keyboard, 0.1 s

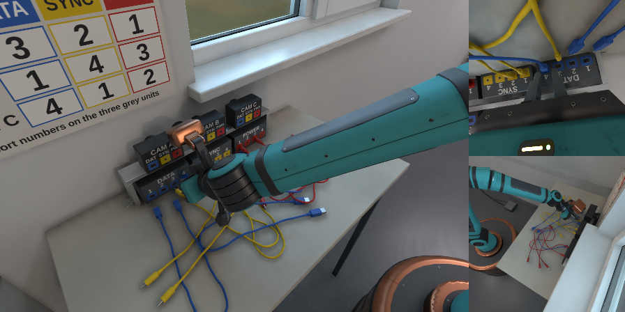R -125 461 433, -54 60 60, -74 0 -67, 21. Camera 506, -2 66 75, 100 3 0

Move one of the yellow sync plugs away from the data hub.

> a7 f3 s4 q1 x1
